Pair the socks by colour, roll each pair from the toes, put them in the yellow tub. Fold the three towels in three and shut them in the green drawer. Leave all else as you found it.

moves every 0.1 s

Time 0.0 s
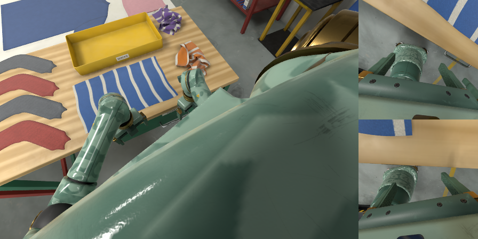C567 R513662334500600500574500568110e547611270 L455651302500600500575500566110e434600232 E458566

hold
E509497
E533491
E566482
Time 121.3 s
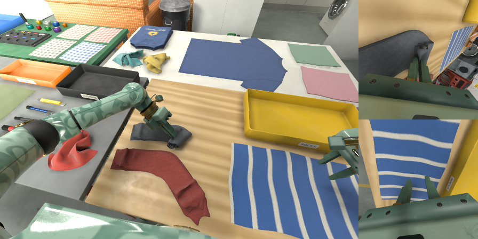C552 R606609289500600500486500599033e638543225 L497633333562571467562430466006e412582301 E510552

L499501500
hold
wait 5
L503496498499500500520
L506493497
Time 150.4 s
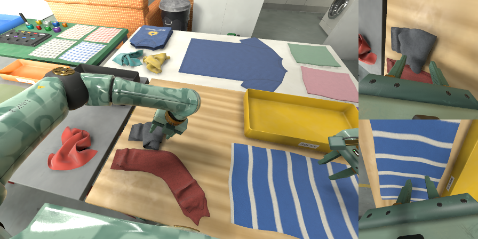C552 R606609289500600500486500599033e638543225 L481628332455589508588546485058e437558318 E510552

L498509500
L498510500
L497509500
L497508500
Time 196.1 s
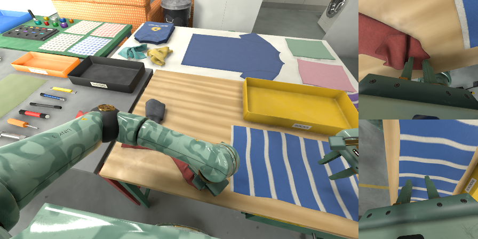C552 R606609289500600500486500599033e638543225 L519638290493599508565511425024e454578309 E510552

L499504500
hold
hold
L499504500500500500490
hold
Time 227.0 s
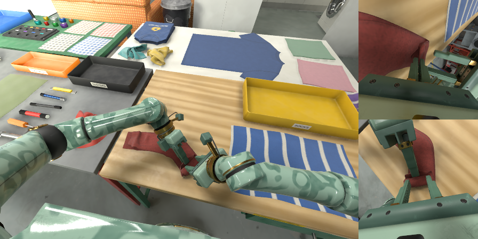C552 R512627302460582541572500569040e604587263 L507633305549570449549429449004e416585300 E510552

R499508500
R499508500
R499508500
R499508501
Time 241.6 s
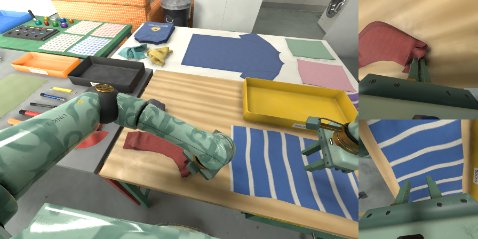C552 R596611297494600506529496596040e636546232 L512636303482596519567526431004e454566315 E510552

L498494502492499492500
L498493501491499492500
L497494501491500491500
L496494502491500491500
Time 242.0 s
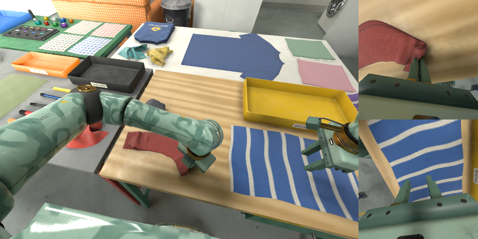C552 R596611297494600506529496596040e637546232 L511633304494600506570509429004e444568315 E510552

L496494504491499491500
L496494504491499490500
L495494504490499489500
L494495504490499489500
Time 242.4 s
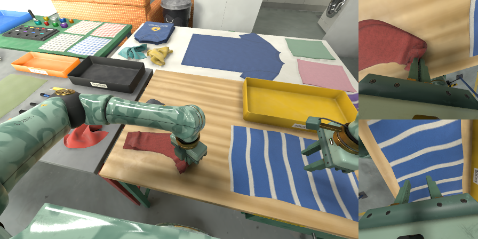C552 R596611297494600506529496596040e637546232 L509631306509599491570488430004e432570314 E510552

L494496505490499490500
L494498505490498490500e477511490
L494499506490498489500
L493499506490499489500
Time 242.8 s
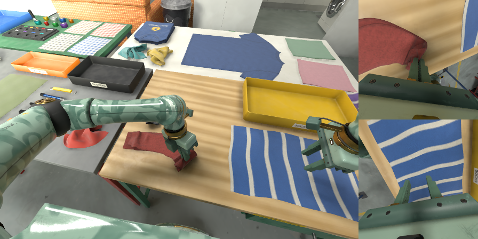C552 R596611297494600506529496596040e637546232 L507629308525594477568466435004e421574310 E510552

L493499506490499489500
L493500505491498490500
L494501505492498491500
L494502505492499491500
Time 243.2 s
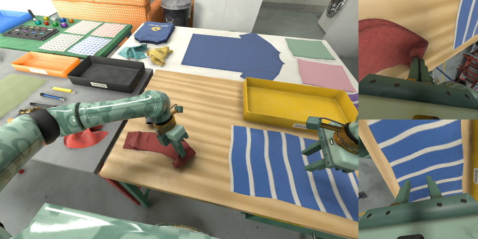C552 R596611297494600506529496596040e637546232 L504629311539585465563447443003e414577305 E510552

L494504505492499491500
L494506505492499491500
L495507504493499492500
L496507503495499494500
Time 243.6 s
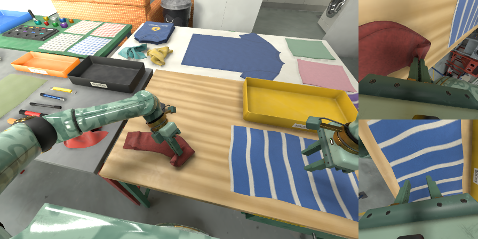C552 R596611297494600506529496596040e637546232 L501632313550574456556433451003e412580302 E510552

L497506502497499496500
L498503501498499498500
hold
hold
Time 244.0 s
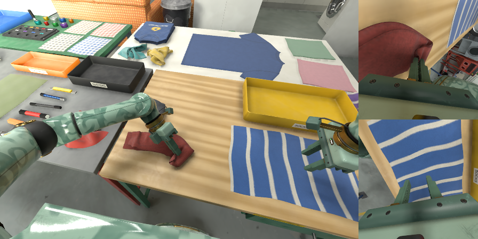C552 R596611297494600506529496596040e637546232 L501634314553571454554429454003e411582300 E510552

hold
L499500500
L499501501
L498501502
L498501501
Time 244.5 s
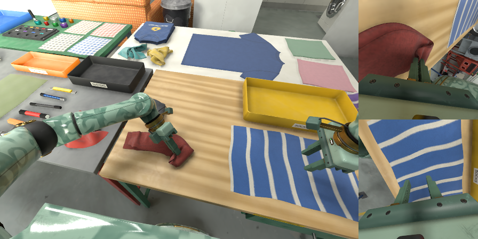C552 R596611297494600506529496596040e637546232 L500634315553571454554429454003e411582300 E510552

L498501501
L498501501
hold
hold
hold
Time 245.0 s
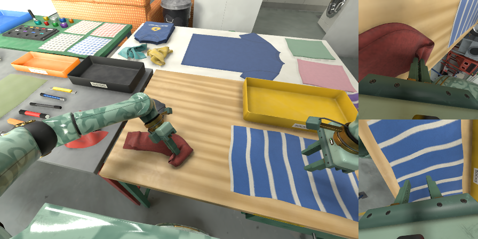C552 R596611297494600506529496596040e637546232 L499634315553571454554429454003e411582300 E510552

L502496498500500500521
L505493496
L504495496
hold
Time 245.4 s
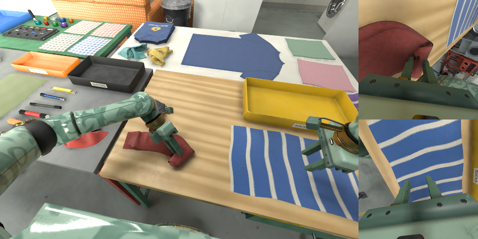C552 R596611297494600506529496596040e637546232 L501632314553571454554429454024e411581301 E510552

hold
hold
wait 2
L495497504
L489495509
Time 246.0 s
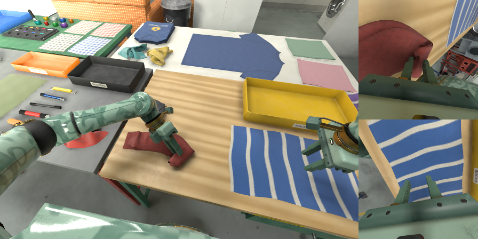C552 R596611297494600506529496596040e637546232 L500632314553571454554429454024e411581301 E510552

L487492511
L489490510
L492489507
L496488503501500501500
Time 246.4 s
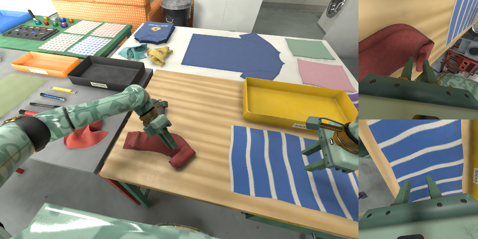C552 R596611297494600506529496596040e637546232 L495628319554571454554429454024e408578301 E510552

L499485500505500505500
L500483499508500509500
L501485499510500512500
L502489498511501514500
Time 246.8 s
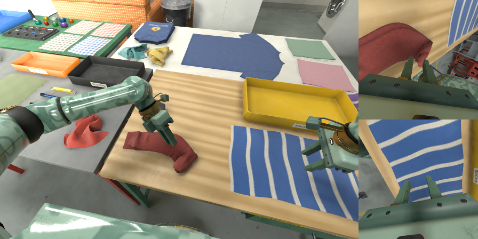C552 R596611297494600506529496596040e637546232 L495622319544581462562442447024e407572305 E510552

L503493497510501513500
L503498497510500511500
L504501496510500511500
L505501495510500511500
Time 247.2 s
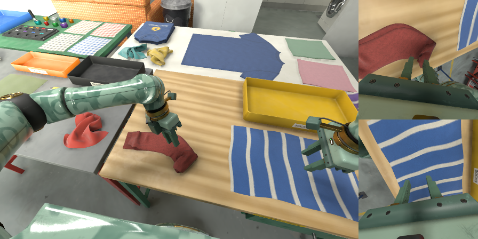C552 R596611297494600506529496596040e637546232 L496621317528593476570464439024e412567309 E510552

L507501494509500512500
L507501494509500512500
L507500493510500512500
L507500493510500512500
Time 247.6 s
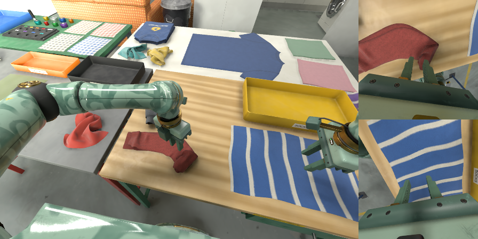C552 R596611297494600506529496596040e637546232 L499621315510599491575487435024e421563315 E510552

L508500493510500511500
L508499493509500510500
L507499494508500510500
L507499494507500509500
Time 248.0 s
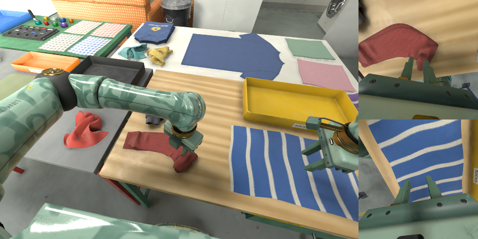C552 R596611297494600506529496596040e637546232 L503621312494600505576508435024e434558318 E510552

L507500494506500508500
L506500494506501507500
L504499495505501505500
L503499497503500504500
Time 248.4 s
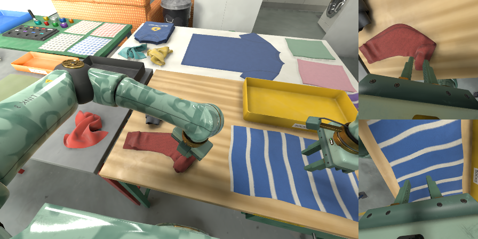C552 R596611297494600506529496596040e636546232 L505621310484598515574522436024e445554319 E510552

hold
hold
hold
L503503496503500503522
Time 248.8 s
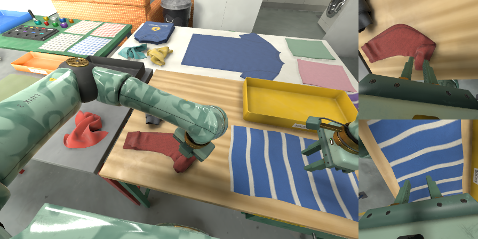C552 R596611297494600506529496596040e637546232 L506621310482597516573524436024e447553319 E510552

L506506493506500507500
L508508491508500509500e534499495
L508509492508500509500e534500493
L506509494506500507500e528501492
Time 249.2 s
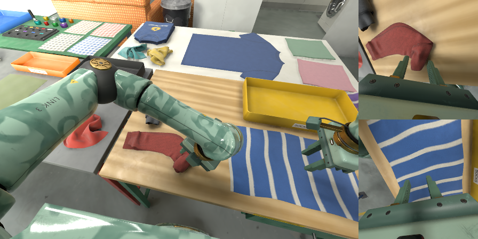C552 R596611297494600506529496596040e636546232 L509625306470592526569540440046e460552317 E510552

L504508496504500505500e519503493
L501509497
L499509499501500501500
L499509500
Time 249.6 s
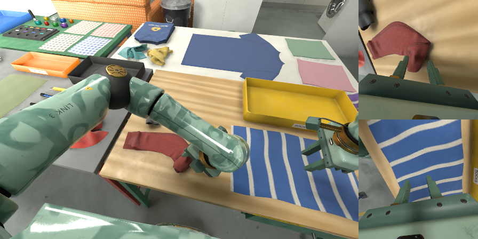C552 R596611297494600506529496596040e637546232 L510629305465589530567546442046e466555315 E510552

L499509500
L498509501
L498508502
L498507501
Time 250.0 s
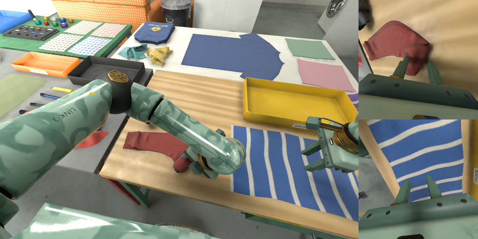C552 R596611297494600506529496596040e637546232 L509633306465589530567546442046e465558315 E510552

L498506501
L498504501
L498503500
hold
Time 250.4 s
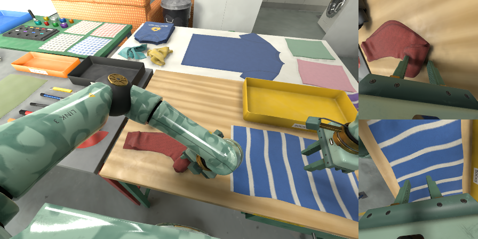C552 R596611297494600506529496596040e637546232 L509635306466589530567545442046e464559314 E510552

hold
L498503501500500500486
L497505502
L497504502
R500499500
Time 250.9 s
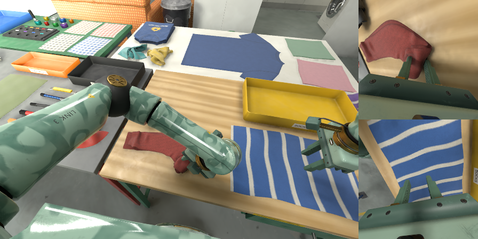C552 R596611297494600506529496596040e637546232 L508636307466589529568545441032e464560315 E510552

hold
hold
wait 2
L497502502500500500490
L496502503500500500490
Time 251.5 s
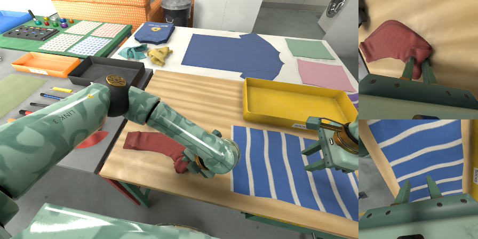C552 R597611297494600506529496596040e636546232 L508636307466590529568545441022e463560315 E510552

L497501502501500501496
hold
L500500500500500500500
hold
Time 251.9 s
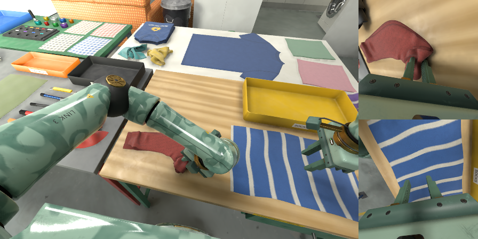C552 R597611297494600506529496596040e637546232 L507636308466589530567545442018e463560315 E510552

hold
hold
hold
L499500500500500500491
L498500501500500500491
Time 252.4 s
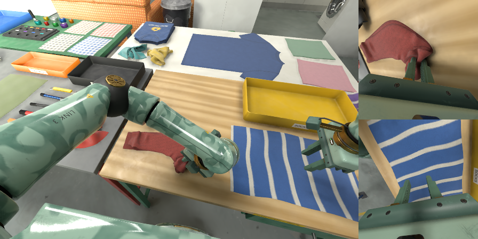C552 R597611297494600506529496596040e637546232 L507636308466589530567545442010e463560315 E510552

L499500501500500500493
L500500500500500500495
hold
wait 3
L499499499498500497500
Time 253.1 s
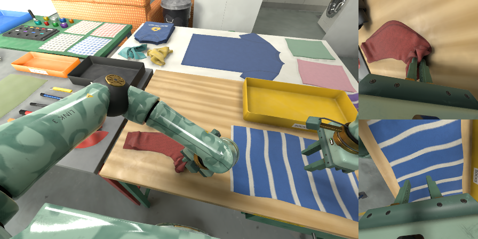C552 R597611297494600506529496596040e637546232 L507636308465589530567545442008e463560315 E510552

L499497500496500495500
L498495501494500493500
L498494501493499492500
L498495501493499491500
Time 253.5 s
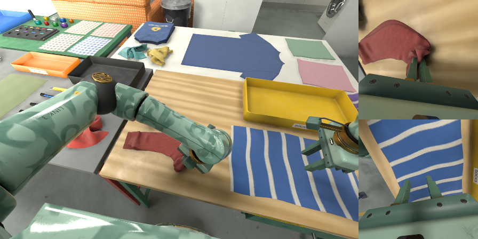C552 R597611297494600506529496596040e637546232 L506634308474594522572534439008e454560317 E510552

L498495501493500491500
L498495501492499491500e472508500
L498495502492499491500
L496495502493499490500
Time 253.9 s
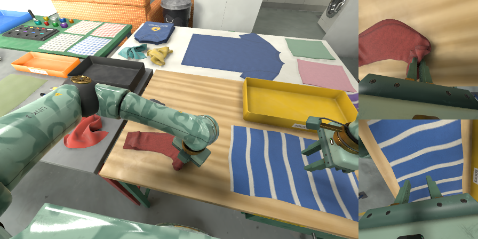C552 R597611297494600506529496596040e637546232 L506632309488599510576516436008e443563317 E510552

L496494502492498489500
L496495503491498489500
L495496503491498489500
L495496503492499489500
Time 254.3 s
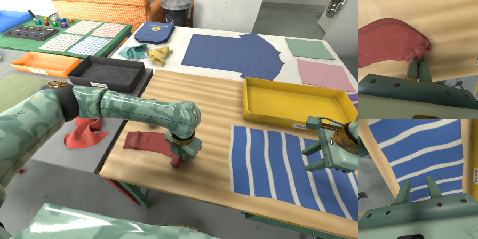C552 R597611297494600506529496596040e637546232 L504630310504600497578495438008e430565315 E510552

L495497503492499489500
L495498503492498489500
L495499504492497489500
L494500504491498488500
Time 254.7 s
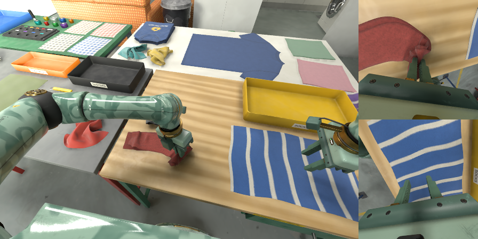C552 R597611297494600506529496596040e637546232 L502629311519597486578477441007e418568311 E510552

L494500503491498488500
L494499503492498489500
L494499504493498489500
L495500504493498490500
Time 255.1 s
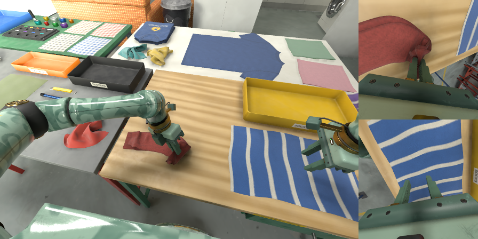C552 R597611297494600506529496596040e637546232 L499629314537589474573454449007e410572306 E510552

L495502503493498490500
L495503503494498490500
L495505504494498490500
L495507503494498491500
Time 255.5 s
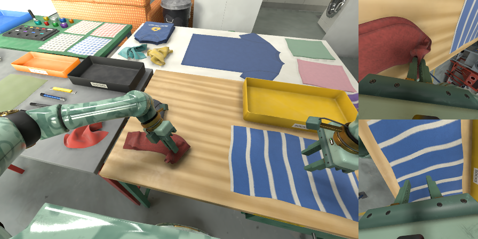C552 R597611297494600506529496596040e637546232 L497630315551579467566439456007e405575302 E510552

L495507502494498492500
L497506502496498493500
L498505501497499495500
hold
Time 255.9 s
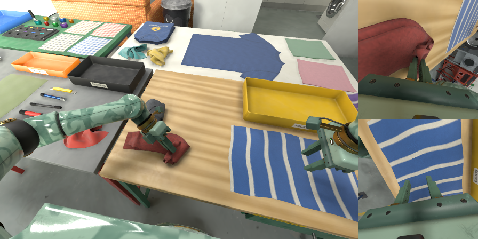C552 R597611297494600506529496596040e637546232 L496633317560571463560430462007e403578298 E510552

hold
L500500500
hold
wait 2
L502496498500500499519
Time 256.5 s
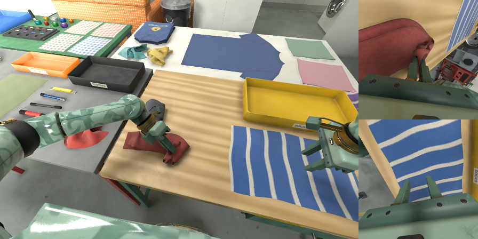C552 R597611297494600506529496596040e637546232 L496633316560571462560429462007e403578298 E510552

L505494496
L504496497
hold
hold
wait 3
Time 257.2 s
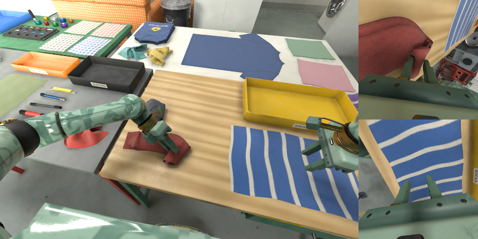C552 R597611297494600506529496596040e637546232 L497632316560570462559429462026e403578298 E510552

L494496503
L488494507
L485491509
L486490508500500501500
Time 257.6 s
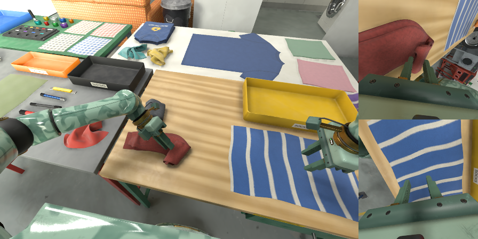C552 R597611297494600506529496596040e637546232 L492629319560571463560429462026e401576298 E510552

L492488505
L496486502502500503500
L499484500505500508500
L501483499507500512500
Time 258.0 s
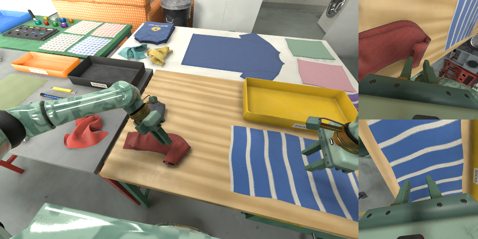C552 R597611297494600506529496596040e637546232 L490623320554577467566437459026e399572300 E510552

L502486498508500514500
L503490498509500515500
L504496498509500515500
L504500497508500514500
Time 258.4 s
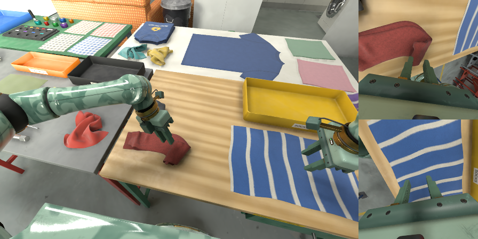C552 R597611297494600506529496596040e637546232 L492619319535591478578459452026e403565306 E510552

L505501496508501513500
L506501496509501514500
L508500496509500514500
L508500495508500514500
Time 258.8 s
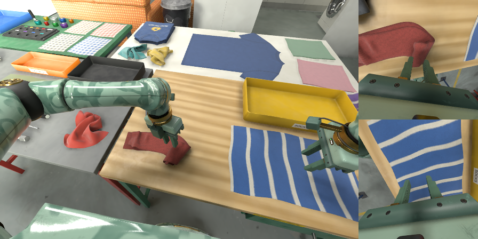C552 R597611297494600506529496596040e637546232 L495620317515598491584483448026e413561312 E510552

L508500494508500514500
L508500495508500513500
L507499495508500512500
L507499495507500511500
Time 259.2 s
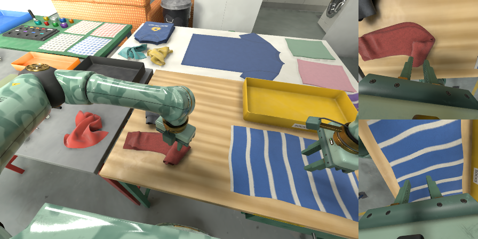C552 R597611297494600506529496596040e637546232 L498620315495600503585506447026e427555318 E510552

L507499495506500510500
L506499496505500508500
L505500497503500506500
L504500497502500505500
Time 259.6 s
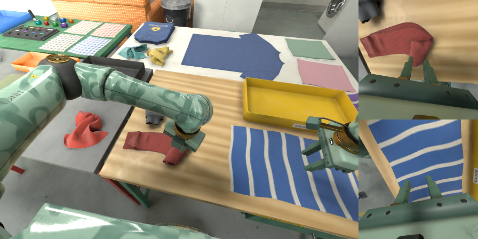C552 R597611297494600506529496596040e637546232 L500620313484598510583519448026e438551320 E510552

hold
hold
hold
L501503499503501504524
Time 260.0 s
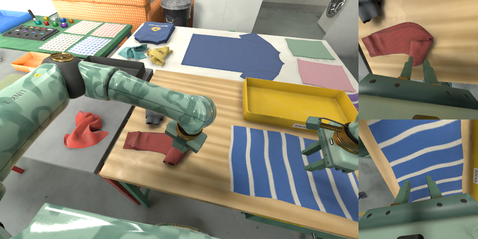C552 R597611297494600506529496596040e637546232 L501620313482598511583521448027e441551320 E510552

L503506498506502508500
L505508498507502511500
L505509498507502512500e534500496
L504509498507503510500
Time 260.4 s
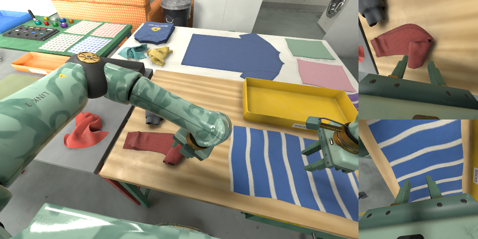C552 R596611297494600506529496596040e636546232 L503624313467592522576540449050e453550319 E510552

L502510499506502508500
L501510499503501505500
L500509499
L499509500
